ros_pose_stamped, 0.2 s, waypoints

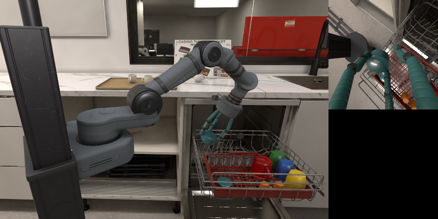R 566 -48 529, -26 36 -90, 75 66 5, 80. Base. Camera -113 -624 958, 55 77 -33, 81 -58 0
pose: {position: {x: 0.5663, y: -0.0480, z: 0.5287}, orientation: {x: -0.394, y: -0.890, z: -0.115, w: 0.198}}
gripper: {position: 0.0799}
base: {forward: 0.0000, left: 0.0000, turn_left: 0.000}

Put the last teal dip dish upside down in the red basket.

pose: {position: {x: 0.5860, y: -0.0808, z: 0.4727}, orientation: {x: -0.485, y: -0.864, z: -0.033, w: 0.134}}
gripper: {position: 0.0411}
